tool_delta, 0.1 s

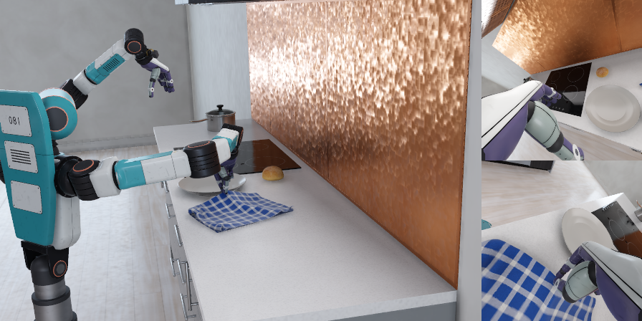R -91 646 2007, 13 96 -23, -47 26 84, 0, tips 16 40 120, 17 52 120, 7 33 70, -8 29 64, -17 31 56. L -310 301 2175, 0 100 0, -56 0 -83, 93, tips 15 10 122, 21 -103 119, 4 -105 123, -13 -106 119, -28 -102 98. Camera 1615, -1 26 97, 100 5 0

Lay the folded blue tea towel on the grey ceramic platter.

R498511480495501503500t503525486i506471483m500500500r500500499l501500501
